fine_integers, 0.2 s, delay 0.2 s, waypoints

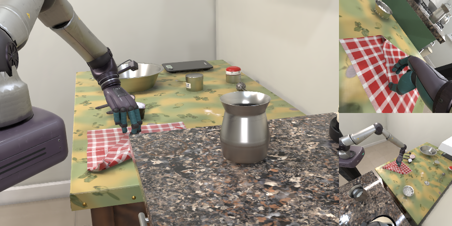R 590 156 18, -1 -1 -100, -31 -95 1, 34, tips 15 22 124, 24 71 125, 6 71 125, -10 40 66, -21 39 60. Camera -343 -652 483, 77 55 -32, 56 -82 -5
59018,15644,1842,30964,-4932,-102,3353,1523,2231,12422,2384,7093,12546,632,7074,12545,-1000,3997,6607,-2143,3942,5985

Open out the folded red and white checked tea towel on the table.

59017,15646,1442,30982,-4929,-74,3359,1535,2196,12423,2412,7018,12549,654,7115,12523,-1001,3998,6616,-2122,3946,5939
